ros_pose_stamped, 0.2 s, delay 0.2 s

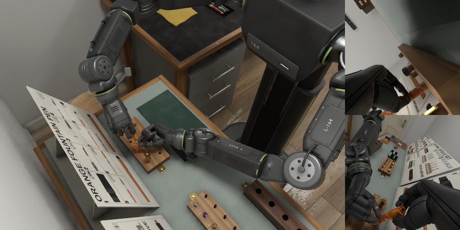R 580 -115 155, -12 5 -99, 24 97 2, 14, tips 12 26 105, 20 52 105, 5 53 105, -8 34 56, -18 32 50. L 556 -103 69, 96 -25 -14, 26 97 0, 0, tips 13 -35 103, 14 -47 105, 6 -36 57, -9 -35 50, -18 -34 46. Base. Camera 791 344 917, -37 -45 -81, -78 63 0
right_pose: {position: {x: 0.5796, y: -0.1152, z: 0.1555}, orientation: {x: -0.120, y: -0.991, z: -0.016, w: 0.061}}
right_gripper: {position: 0.0139}
right_thumb: {thumb_x: 0.0125, thumb_y: 0.0261, thumb_z: 0.1046}
right_index: {index_x: 0.0200, index_y: 0.0518, index_z: 0.1055}
right_middle: {middle_x: 0.0049, middle_y: 0.0534, middle_z: 0.1054}
right_ring: {ring_x: -0.0084, ring_y: 0.0338, ring_z: 0.0555}
right_little: {little_x: -0.0175, little_y: 0.0324, little_z: 0.0496}
left_pose: {position: {x: 0.5558, y: -0.1030, z: 0.0688}, orientation: {x: 0.097, y: 0.749, z: -0.086, w: 0.650}}
left_gripper: {position: 0.0000}
left_thumb: {thumb_x: 0.0134, thumb_y: -0.0353, thumb_z: 0.1029}
left_index: {index_x: 0.0139, index_y: -0.0468, index_z: 0.1051}
left_middle: {middle_x: 0.0057, middle_y: -0.0365, middle_z: 0.0572}
left_ring: {ring_x: -0.0087, ring_y: -0.0350, ring_z: 0.0502}
left_little: {little_x: -0.0182, little_y: -0.0335, little_z: 0.0455}
base: {forward: 0.0000, left: 0.0000, turn_left: 0.000}

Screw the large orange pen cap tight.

right_pose: {position: {x: 0.5792, y: -0.1140, z: 0.1555}, orientation: {x: -0.107, y: -0.992, z: -0.026, w: 0.061}}
right_gripper: {position: 0.0000}
right_thumb: {thumb_x: 0.0136, thumb_y: 0.0399, thumb_z: 0.0997}
right_index: {index_x: 0.0191, index_y: 0.0451, index_z: 0.1034}
right_middle: {middle_x: 0.0049, middle_y: 0.0475, middle_z: 0.1025}
right_ring: {ring_x: -0.0084, ring_y: 0.0338, ring_z: 0.0525}
right_little: {little_x: -0.0175, little_y: 0.0324, little_z: 0.0476}
left_pose: {position: {x: 0.5607, y: -0.1021, z: 0.0688}, orientation: {x: 0.095, y: 0.748, z: -0.085, w: 0.651}}
left_thumb: {thumb_x: 0.0134, thumb_y: -0.0392, thumb_z: 0.1009}
left_index: {index_x: 0.0148, index_y: -0.0406, index_z: 0.1031}
left_little: {little_x: -0.0180, little_y: -0.0335, little_z: 0.0456}
